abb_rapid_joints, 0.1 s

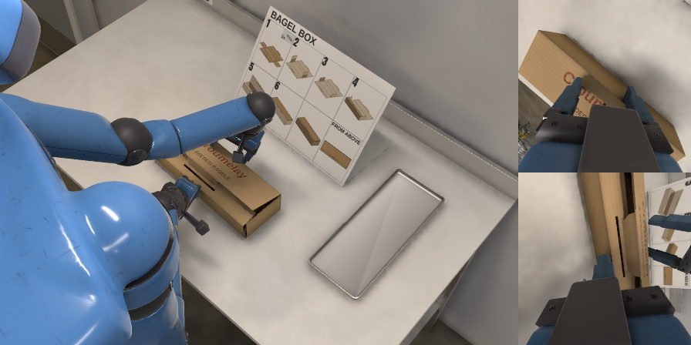R joints -49 1 89 -22 -50 -38, 463 120 67, 65 29 -71, 74 -3 67, 0. L joints -17 40 42 -20 -93 38, 611 136 84, -8 37 -92, 33 -87 -38, 81. Torso joints 778. Base. Camera -82 -586 1356, 44 39 -81, 67 -74 0
T_ROB_R: MoveAbsJ [-48.7,1.0,89.5,-22.5,-50.3,-38.2], vmax, fine, tool0;
T_ROB_R: g_MoveTo 0.0;
T_ROB_L: MoveAbsJ [-16.6,40.1,42.4,-19.6,-93.4,37.5], vmax, fine, tool0;
T_ROB_L: g_MoveTo 80.6;
Set_torso [778.2];
Set_base [0.0,0.0,0.0];

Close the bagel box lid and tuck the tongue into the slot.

T_ROB_R: MoveAbsJ [-48.6,1.0,89.4,-22.7,-50.2,-38.2], vmax, fine, tool0;
T_ROB_L: MoveAbsJ [-16.3,39.1,44.5,-18.8,-94.3,37.4], vmax, fine, tool0;
T_ROB_L: g_MoveTo 80.2;
Set_base [-0.1,0.0,0.0];
